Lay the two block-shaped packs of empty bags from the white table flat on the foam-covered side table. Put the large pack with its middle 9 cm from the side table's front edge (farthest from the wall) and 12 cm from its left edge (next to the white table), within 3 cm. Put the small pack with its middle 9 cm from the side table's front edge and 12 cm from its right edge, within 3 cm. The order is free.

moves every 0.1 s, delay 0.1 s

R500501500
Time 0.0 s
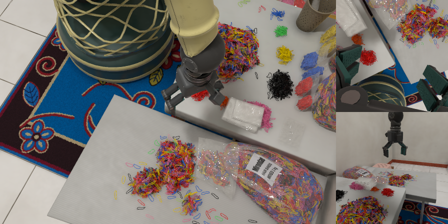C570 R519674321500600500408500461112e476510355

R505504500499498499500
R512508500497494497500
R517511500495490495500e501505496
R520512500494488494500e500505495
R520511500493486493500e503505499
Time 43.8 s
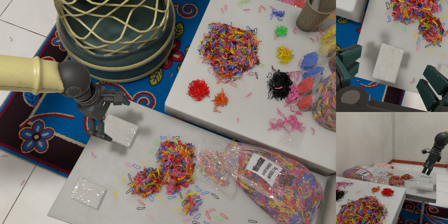C570 R463704315529595488463500407112e345586310

hold
hold
hold
hold
hold
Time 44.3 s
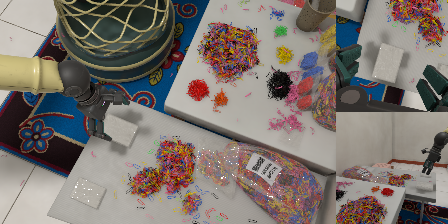C570 R463704315529595488463500407112e345586310

hold
hold
hold
hold
hold
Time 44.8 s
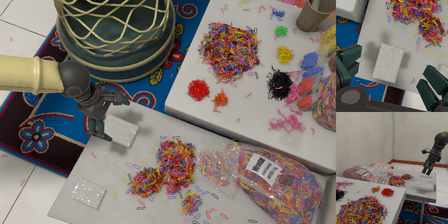C570 R463704315529595488463500407112e345586310

hold
hold
hold
hold
hold
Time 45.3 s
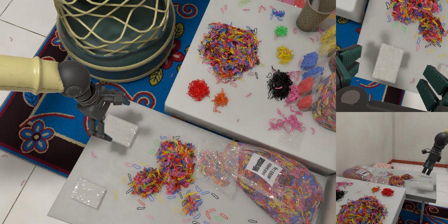C570 R463704315529595488463500407112e345586310

hold
hold
hold
hold
hold
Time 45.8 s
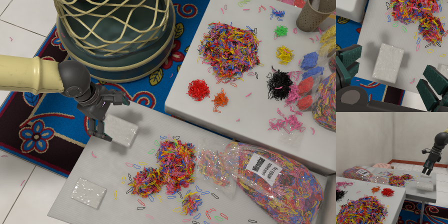C570 R463704315529595488463500407112e345586310

hold
hold
hold
hold
hold
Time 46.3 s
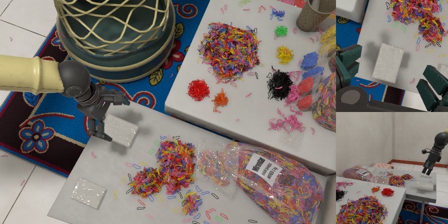C570 R463704315529595488463500407112e345586310

hold
hold
hold
hold
hold
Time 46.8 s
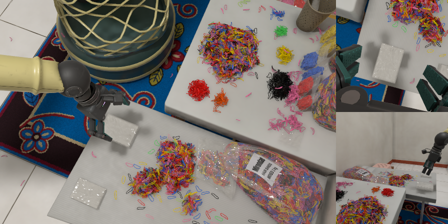C570 R463704315529595488463500407112e345586310

done
